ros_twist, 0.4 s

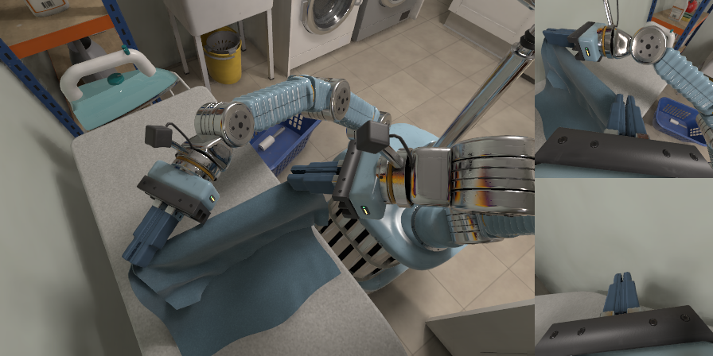R 769 -27 1060, 86 50 -12, 50 -86 -4, 2. L 527 -5 1063, 49 -70 -52, -82 -57 -2, 6. Camera 679 154 1424, -26 -44 -86, -84 54 -2

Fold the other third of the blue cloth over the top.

right_twist: {linear: {x: -0.001, y: 0.000, z: 0.001}, angular: {x: 0.00, y: 0.00, z: 0.00}}
right_gripper: {position: 0.003}
left_twist: {linear: {x: 0.000, y: 0.000, z: 0.002}, angular: {x: 0.00, y: 0.00, z: 0.00}}
left_gripper: {position: 0.000}
